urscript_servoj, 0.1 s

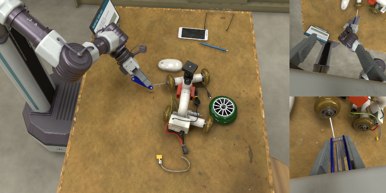R joints 56 29 -95 93 -60 -79 -67, 563 -225 854, 66 -36 -66, 22 -75 63, 36. L joints 146 -15 -140 76 -30 66 -166, 511 -70 1290, 0 0 -100, 0 -100 0, 104. Torso joints 835. Camera 629 -890 1896, -6 50 -86, 100 8 -2
servoj([0.9853, 0.5135, -1.6511, 1.6249, -1.0444, -1.3795, -1.1659]) # right
rq_move(166) # right
servoj([2.5448, -0.2585, -2.4388, 1.3269, -0.5199, 1.1481, -2.9056]) # left
rq_move(0) # left
set_torso([0.835])

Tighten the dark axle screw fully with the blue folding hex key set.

servoj([0.8355, 0.3328, -1.5541, 1.3810, -1.1878, -1.7412, -1.2278]) # right
rq_move(255) # right
servoj([2.5449, -0.2596, -2.4362, 1.3281, -0.5207, 1.1461, -2.9032]) # left
